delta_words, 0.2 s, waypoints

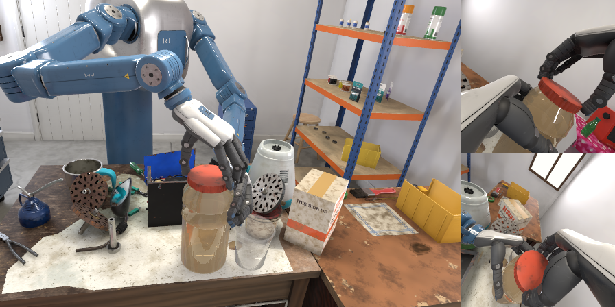R -15 389 695, 0 100 0, 98 0 -18, 104, tips 21 5 177, 30 131 178, 6 130 178, -18 127 173, -39 129 154. L -7 489 702, -55 35 -76, -77 13 62, 133, tips 21 12 176, 30 -146 177, 5 -138 178, -18 -134 172, -39 -135 152. Camera 1436, 4 43 90, 100 -10 0

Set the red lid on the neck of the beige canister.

R right 1 down 1 cw 13 close 16t501519500i499488501m500493500r500501500l500500500 L down 1 tipaway 0 close 15t499465505i499519504m500516500r500500500l500500500
